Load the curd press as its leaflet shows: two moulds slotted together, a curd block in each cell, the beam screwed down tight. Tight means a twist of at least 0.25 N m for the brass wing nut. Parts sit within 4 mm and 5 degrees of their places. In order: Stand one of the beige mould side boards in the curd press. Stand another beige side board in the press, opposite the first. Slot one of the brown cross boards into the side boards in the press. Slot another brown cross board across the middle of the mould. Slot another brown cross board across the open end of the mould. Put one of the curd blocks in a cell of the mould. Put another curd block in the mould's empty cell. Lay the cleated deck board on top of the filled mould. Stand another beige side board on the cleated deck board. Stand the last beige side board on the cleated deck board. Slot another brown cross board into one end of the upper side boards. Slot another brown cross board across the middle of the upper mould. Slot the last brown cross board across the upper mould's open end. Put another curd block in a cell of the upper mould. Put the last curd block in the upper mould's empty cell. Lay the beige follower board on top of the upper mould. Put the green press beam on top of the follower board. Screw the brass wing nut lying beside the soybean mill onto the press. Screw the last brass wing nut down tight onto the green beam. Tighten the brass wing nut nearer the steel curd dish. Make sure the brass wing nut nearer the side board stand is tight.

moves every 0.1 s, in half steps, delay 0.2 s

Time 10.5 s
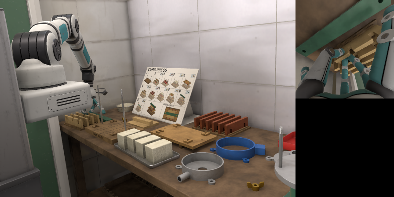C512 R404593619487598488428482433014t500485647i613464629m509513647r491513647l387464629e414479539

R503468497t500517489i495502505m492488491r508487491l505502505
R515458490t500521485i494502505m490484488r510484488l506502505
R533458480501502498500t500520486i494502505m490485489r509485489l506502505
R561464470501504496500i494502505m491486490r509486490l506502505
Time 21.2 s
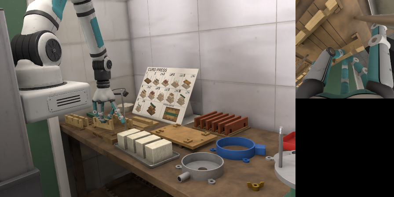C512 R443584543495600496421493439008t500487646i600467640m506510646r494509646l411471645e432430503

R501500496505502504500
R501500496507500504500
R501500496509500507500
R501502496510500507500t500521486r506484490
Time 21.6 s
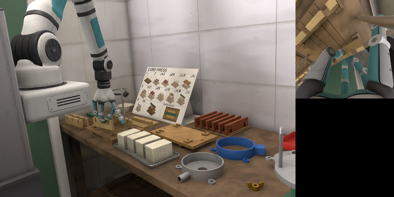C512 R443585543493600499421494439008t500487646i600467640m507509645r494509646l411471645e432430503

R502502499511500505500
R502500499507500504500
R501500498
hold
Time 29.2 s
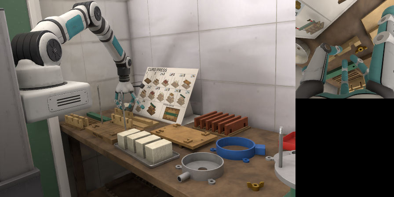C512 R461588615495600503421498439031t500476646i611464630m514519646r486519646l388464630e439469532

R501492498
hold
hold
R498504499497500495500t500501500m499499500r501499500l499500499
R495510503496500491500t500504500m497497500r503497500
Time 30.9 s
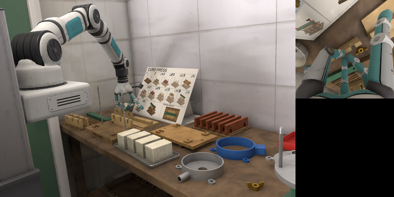C512 R460592616500600500421500439010t500487644i608465634m508511644r492511644l392465633e437472534

R499504496t500498501m501502501l497499497
Rm501501500
hold
Rt500502500m499498500r501499500
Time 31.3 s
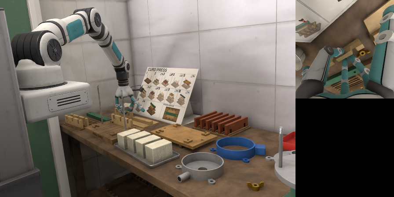C512 R460595616500600500421500439018t500483646i613463629m510514647r490514646l389464631e438475534

Rt500505500m497496500r502496500
Rt500505500
Rt500505500m497496500r503496500
R501494498t500501499m499499499r501499499
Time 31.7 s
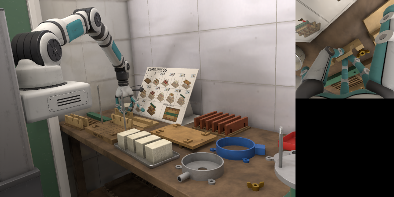C512 R460595616500600500421500439015t500484647i613463629m509513647r491513647l387463629e438475534

R501482498t500509495i498501502m496493496r504494496l502501502
R499464498t500517489i495502504m492488491r508488491l506502505
R498436493t500521486i494502505m489484488r510485489
R498414487i494502505l506502505
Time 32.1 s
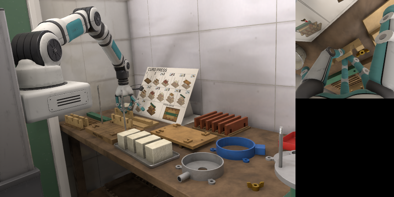C512 R460594616500600500421500439011t500486647i613463629m507511647r492511646l388464630e438474534

R495402474i494502505m491485489r509485489l506502505
R490400462i494502505l506502505
R486402446i494502504l506502504
R484406431i494502504l506502504
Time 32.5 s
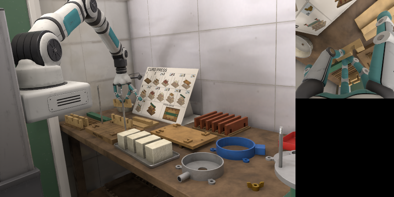C512 R460575612500600500421500439008t500488646i604466636m506510646r493510646l396466636e436461529

R481414415t500520487i494502504l507502504
R477424406i493502504l507502504
R477428400
R477430398l505502503
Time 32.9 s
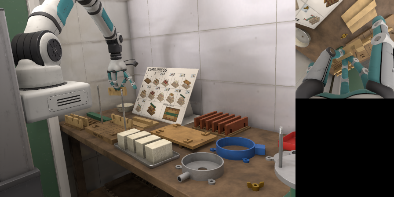C512 R456558599500600500421500439008t500488646i598468641m506510646r493510646l402468641e432441515

R475430397i496501502m492484490l504501502
R475432397
R476438395
R476448395
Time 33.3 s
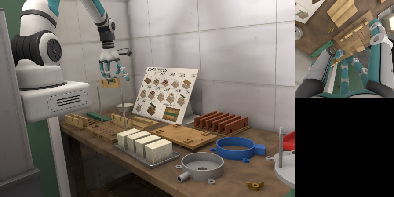C512 R451543578500600501421500439008t500488646i593470644m506510646r493510646l409470644e427424495

R477474400i498501501m492484489r508485490l501501500
R478502408
R483536429
R487560451
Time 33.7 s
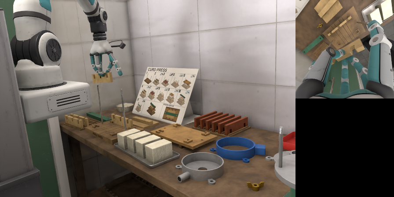C512 R446533556500600501421501439008t500488646i590470645m506510646r493510646l410471645e421415473

R494572469
R499574483
R500572492500502500500
R499570496
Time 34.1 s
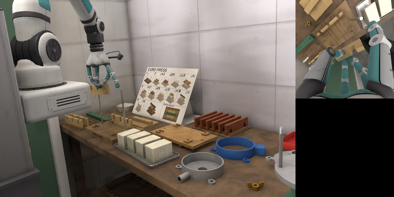C512 R443546544500600500421500439008t500488646i589471645m506510646r493510646l411472645e420415471

R499568496
R501568496m493484489r507484490
R501566496
R501566498
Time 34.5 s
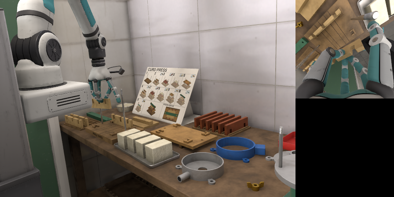C512 R443562543500600499420499439008t500488646i589471645m506510646r493510646l411471645e424418483

R499566498
R499564498
R499550498
R501534496
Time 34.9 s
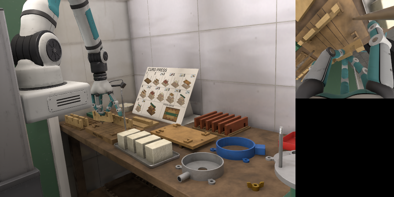C512 R443577543500600499420499439008t500488646i589471645m506510646r493510646l411471645e428424495

R501516496
Rm494484489
hold
hold
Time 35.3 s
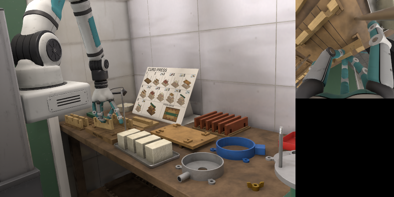C512 R443584543500600499420500439008t500488646i589471645m506510646r493510646l411471645e430429502

R499480498
R499460498
R499442498
R501432496m495484490r506484489
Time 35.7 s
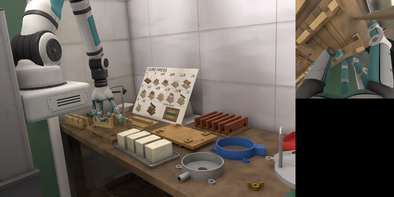C512 R443581544500600500420500439008t500488646i589471645m506509646r493510646l411471645e430428501

R501426498
R501426498
R501426498
R501426498
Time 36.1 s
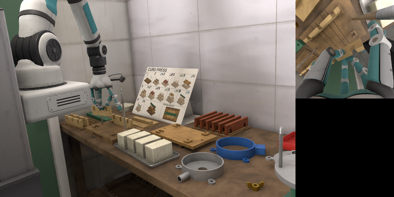C512 R443567543500600500420500439007t500487646i589471645m506509646r493509645l411471645e426421489

R501426498
R501426498
R500426500
R501426502
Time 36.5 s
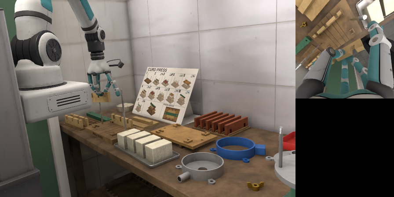C512 R443551543500600500420500439007t500487646i589471645m506509646r493509645l411471645e422416476

R502426509t500521486m495484490r505484490
R506426516
R508436529
R512450545
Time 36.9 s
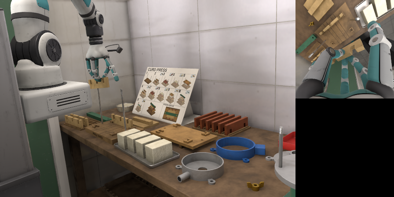C512 R443535545500600500420500439007t500487646i589471645m506509646r493509645l411471645e419414466

R516482561501500502500
R519514570
R520538568502500501500
R517550563
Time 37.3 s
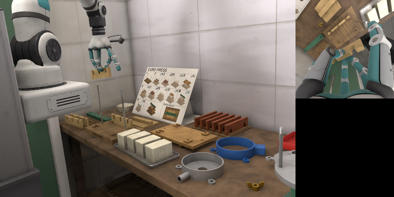C512 R446528556499600500420499439007t500487646i589471645m506509646r493509645l411471645e420414469

R516558559504500501500m496483490r504484490
R515562556
R515564556
R513566556
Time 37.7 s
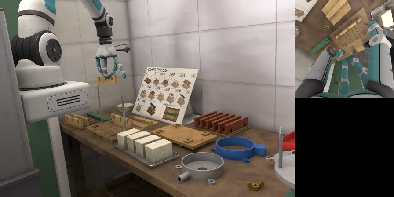C512 R449537569499600501420499439007t500487646i589471645m507509646r493509645l411471645e425420486

R513566556504500501500
R515564556
R516564554
R516564554504500499500
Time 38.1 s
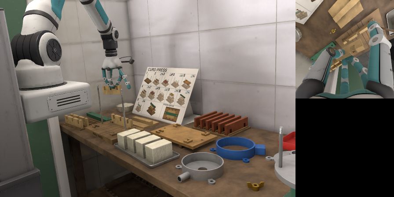C512 R452554584498600501420499439007t500487646i589471645m507509646r493509645l411471645e430429502

R513564556
R513564556
R515564556504500501500t500522485m497484491
R515564556
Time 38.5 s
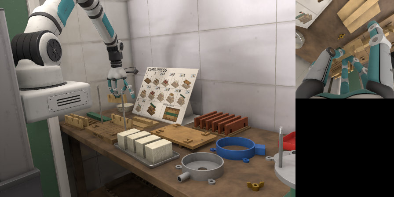C512 R456569597498600503421500439007t500487646i589471645m507509646r493509645l411471645e434442516

R516564554
R514562552
R511552543
R508540529504500501500
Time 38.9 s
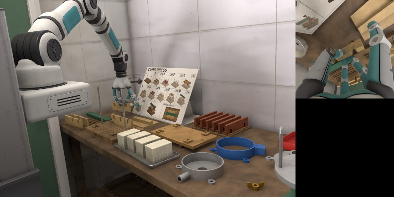C512 R459584610497600503421500439007t500487646i589471645m507509646r493509645l411471645e437458527

R504528514r503484491
R501520502
R501516498
R499514498
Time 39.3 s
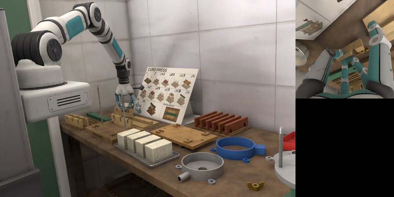C512 R460593616496600504421500439007t500487646i589471645m507509646r493509645l411471645e439470533

hold
hold
hold
R501498496
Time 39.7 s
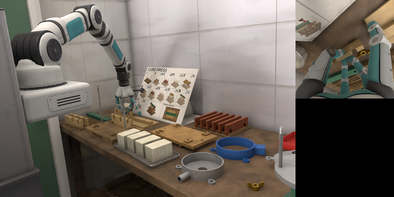C512 R460595616496600505421500439008t500487646i589471645m507509646r493509645l411471645e439472533

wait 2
Rt500512493m498492496r502492496
Rt500501500m500499500r500499500
Rt500499500m501500500r499500500
Rm501500500r499500500
Rt500500499m501501499r499501499
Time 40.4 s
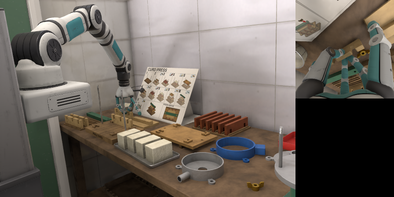C512 R460595616496600505421500439009t500486647i589471645m507510646r493510646l411471645e439472533

Rt500500499
Rt500496499i502500499m503504499r497504499l498499499
Rt500491499i512496493m506508500r494508500l489496494
Ri515495491r494508501l484495491
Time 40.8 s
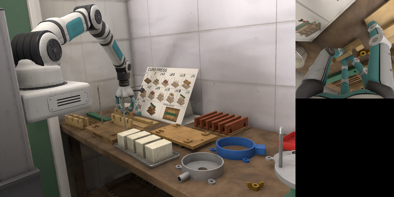C512 R460595616497600505421500439013t500484647i589471645m508511646r492511646l411471645e439472533

Rt500495500i515495490m504505501l487495492
Ri512496491l488496491
Ri509497492m501501501l491497492
Ri507498494l493498494
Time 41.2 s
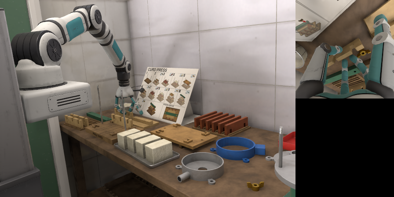C512 R460595616497600505421500439029t500476646i601467639m513518646r487518646l399467639e439472533

hold
Rl498499498
hold
R499492498
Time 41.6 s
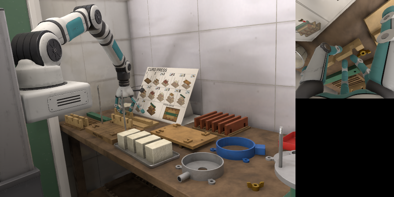C512 R460595616497600505421500439032t500476646i613464629m514519647r486520646l388464630e439472533

R499480496
R501470496
R501464496
R501462496
R501466496
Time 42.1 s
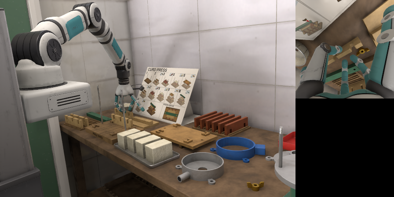C512 R460592615497600505421500439032t500475646i613464629m514519647r486520646l388463629e439470532

R501476496
hold
hold
hold
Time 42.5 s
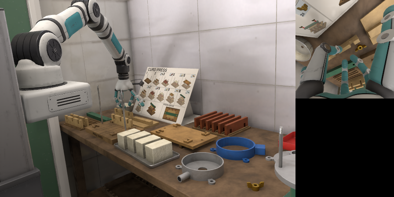C512 R461585615497600505421500439032t500475646i613464629m514519647r486520646l388463629e438466531

R498504501497500497500t500503500m498497500r501498500
R497512503493498494500t500504500m497496500r502497500
R498516501493498494500t500504501m497496500
R500514500495498496500t500504500r503497500
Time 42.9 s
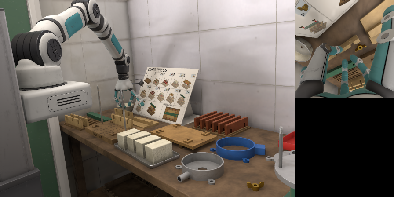C512 R460586616498600503421500439030t500477646i613464629m513518647r486519646l388463629e438467531

Rt500501500r500500501
R499500498t500506497i498500502m496495497r503496498l501501502
Rt500501500i500499500m499499500r500499500l499500500
Rt500502499i500500501m499498499r501498499
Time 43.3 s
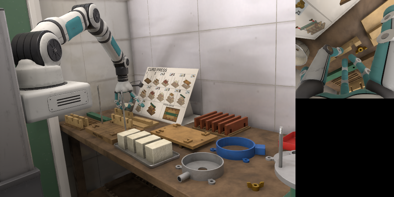C512 R460589616500600500421500438023t500481646i613464629m511515647r488517647l388463629e437471533

R501500498t500507497i497501503m496494497r504494497l503501502
R501510496t500515492i495502505m492489493r509488493l506502505
R501522496t500513492i492503507m492490493r508489493l507502506
R499526496t500493504i503499497m503505503r497505503l495498496
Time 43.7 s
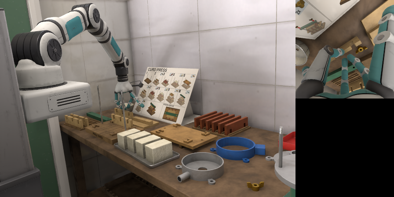C512 R460590616500600500421500438011t500487644i611464631m508510644r491512644l390464632e437471533

R499522498t500488507m504509505r496507505l495498495
R499516496m505510505r496508505
R499516496m505510506r495509506l496499497
Rm506512506r494510506l497499497
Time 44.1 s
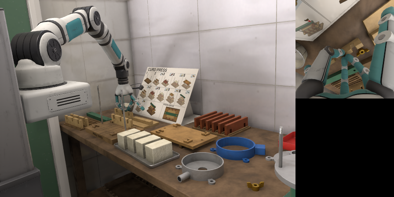C512 R461593616500600500421500438007t500485646i611464630m507506642r494508642l393465634e437474534

Rm506513507r493511507l497499497
Rt500502500m504509506r494508506l495498495
Rt500506500m501504505r497502505
Rm501503504r498502504
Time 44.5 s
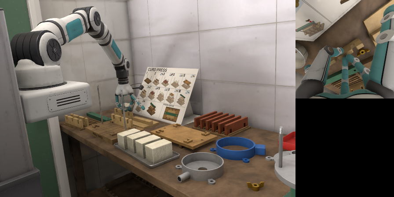C512 R461593617500600500422500438011t500482647i613463629m507509643r494510643l394465635e438474534

Rt500506500m500503504r498502504
Rt500506500m499502504r499501504
Rt500504500
R500516494t500500499m499502503r500501503
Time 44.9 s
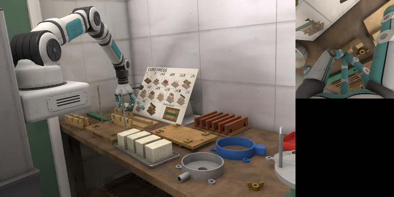C512 R460593616500600500422500438004t500488647i613463629m507506643r495507643l391464633e437474534

R500506494m498501502r501500502
R500488494m497500502r501499502
R499454489m496499503r502499502
R496418484m495497502r504496502
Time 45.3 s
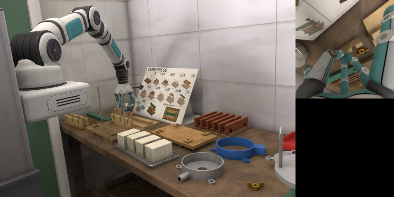C512 R460592616500600500422500438002t500490647i613463629m507505646r494506646l391464633e437474534

R494398471t500509496i498501502m494495495r506494495l497499497
R489400457t500517490i494502505m489489488r511488488l500501500
R486406440t500521486i494502505m486485483r514485483l503501503
R482412424i494502505m486486486r514485486l505502504
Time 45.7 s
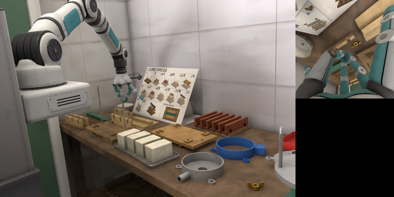C512 R459575612500600500421500438000t500492645i612463630m506503648r494504648l391464633e436461529

R480420411498502501500i494502505r513485487l505501503
R478426404t500516489i494502505l504501503
R477430400i494502504l506502504
R475430397i494502504l506502504
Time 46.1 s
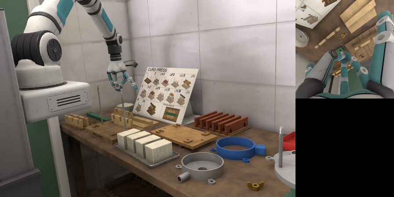C512 R456559598500600500421500439000t500496644i606466635m506504647r494505647l397466638e432441515

R475430397i494502504l504502503
R477432400i493502504l503501502
R477440398i494502504
R475452397i495502503l501500500
